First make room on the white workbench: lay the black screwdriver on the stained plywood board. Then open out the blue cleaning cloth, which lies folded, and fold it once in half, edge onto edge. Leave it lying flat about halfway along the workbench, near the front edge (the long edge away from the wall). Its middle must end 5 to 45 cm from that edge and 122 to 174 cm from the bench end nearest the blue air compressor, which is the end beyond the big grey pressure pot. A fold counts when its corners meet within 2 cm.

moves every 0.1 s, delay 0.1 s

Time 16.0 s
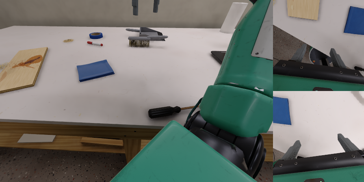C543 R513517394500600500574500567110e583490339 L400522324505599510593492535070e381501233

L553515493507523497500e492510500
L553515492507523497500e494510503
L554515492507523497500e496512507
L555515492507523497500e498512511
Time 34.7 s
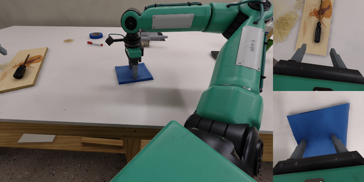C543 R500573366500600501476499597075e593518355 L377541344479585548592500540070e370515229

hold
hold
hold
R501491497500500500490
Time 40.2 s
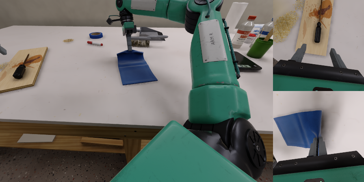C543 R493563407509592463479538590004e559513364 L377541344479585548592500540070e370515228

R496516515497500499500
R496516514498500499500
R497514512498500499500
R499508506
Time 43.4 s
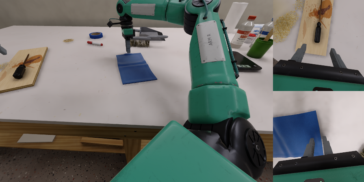C543 R490570421502599488477512597024e559514365 L377541344479585548592500540070e370515228

R502502495501501499500
R501503496
R500504498
R500505499
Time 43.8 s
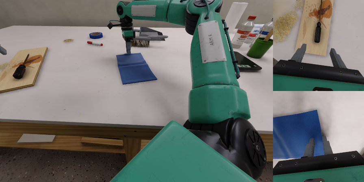C543 R490572420503599489478512597024e560514365 L377540344479585548592500540070e370515228

R500505498
R500504498
R500504498
R500498499
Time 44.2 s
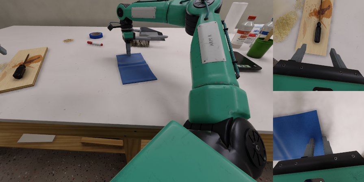C543 R490574420503599489478512597024e560515365 L377540344479585548592500540070e370515228

R500498499
hold
hold
hold
hold
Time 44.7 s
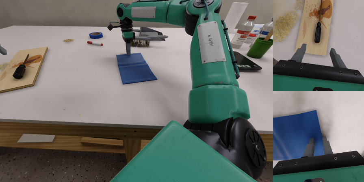C543 R490574420503599489478512597024e560515365 L377540344479585548592500540070e370515228

R500499498500500500476
hold
hold
hold
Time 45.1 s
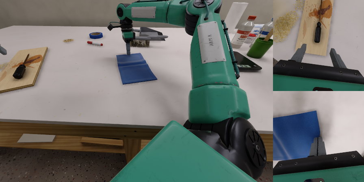C543 R490574419503599488478512597000e560515365 L377540344479585548592500540070e370515228

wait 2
R501496498
R501489495
R501483492
R501481492
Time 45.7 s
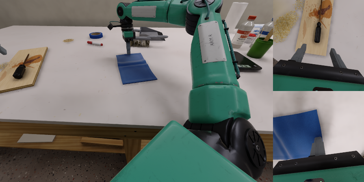C543 R491572419503599488478512597000e561514365 L377541344479585548592500540070e370515228

R502484493
R501491496
hold
hold
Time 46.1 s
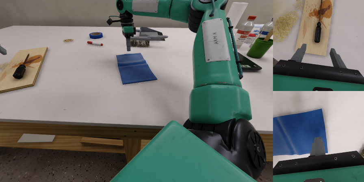C543 R491566417503599489478512597000e562512363 L377540344479585548592500540070e370515228

R500499498
R500501499500499500524
R499509504
R498515507
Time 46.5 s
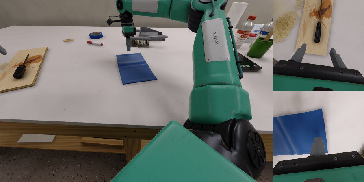C543 R491567417503599488478512597000e562512363 L377541344479585548592500540070e370515228

R498515505
R499511501
R500508499
R500506498
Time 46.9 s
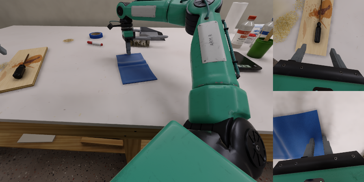C543 R490573419503599488477512597024e560515365 L377541344479585548592500540070e370515228

hold
hold
hold
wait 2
R500499500501500501506
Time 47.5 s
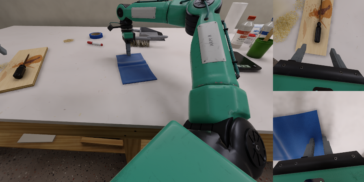C543 R490574419503599489477512597024e560515365 L377541344479585548592500540070e370515229

R500496500503500501500
hold
hold
R500500499
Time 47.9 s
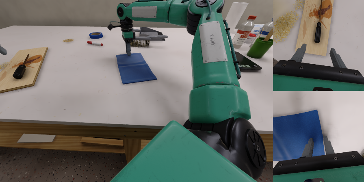C543 R490573420502600491477509597030e561515365 L377540344479585548592500540070e370515228

R500502500
R500504500
R500504499
hold
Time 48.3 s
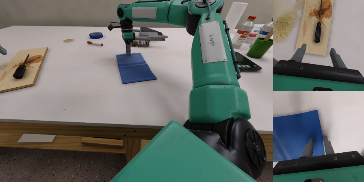C543 R490574420502600491477509597029e561515365 L377540344479585548592500540070e370515229

hold
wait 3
R501504499502500500500
R500504498504500501500
R501504498505500501500
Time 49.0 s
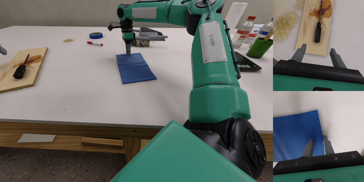C543 R490574420501600493477507597029e562515365 L377541344479585548592500540070e370515229

R501503498505500501500
hold
R500503498501500500490
R500503498501500500490
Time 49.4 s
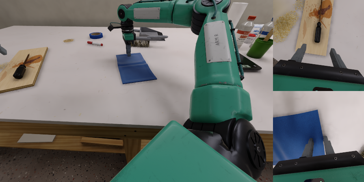C543 R490574420500600499477500597029e565514364 L377541344479585548592500540070e370515229

R500503498500500500490
hold
hold
hold
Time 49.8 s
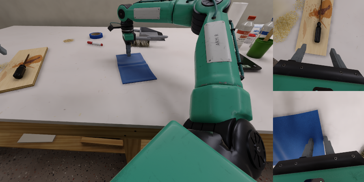C543 R490574420499600500477500597026e565514364 L377540344479585548592500540070e370515229

R501503499500500500493
hold
hold
hold
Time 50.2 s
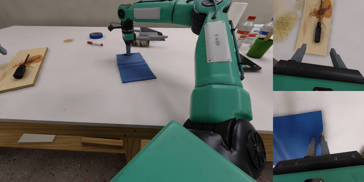C543 R490574420499600499477500597013e565514364 L377540344479585548592500540070e370515229

R501503499501500499493
R501503499501500499493
R500503500500500500500
hold
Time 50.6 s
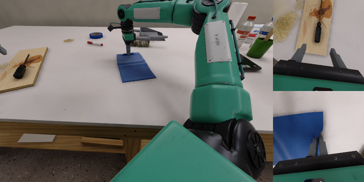C543 R490574420500600500477500597006e565514364 L377540344479585548592500540070e370515229

hold
R501503499
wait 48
R501502499
R502495497
R502486494
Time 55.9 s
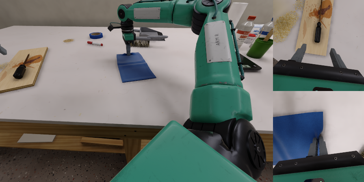C543 R490574419499600500477500597006e566514364 L377541344479585548592500540070e370515229

R502480492
R501479491
R501486494
hold
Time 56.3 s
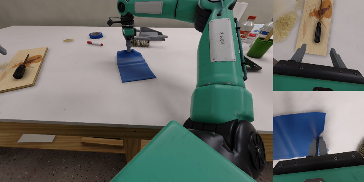C543 R491567417499600500477500597006e567512362 L377540344479585548592500540070e370515228

hold
hold
hold
hold
R502490489499500499500
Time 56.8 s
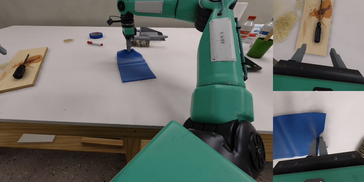C543 R491567417500600500477500597006e567511362 L377540344479585548592500540070e370515228

R504481480
R506475471500501500500
R508474466502501500500
R509477463505500501500
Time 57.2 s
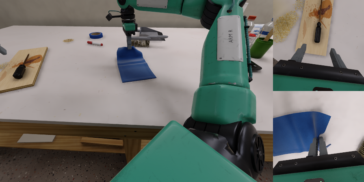C543 R493559408500600500477500597006e571509359 L377540344479585548592500540070e370515228

R508481462508500502500
R508486461510500502500
R509491461511500502500
R509498460511500503500
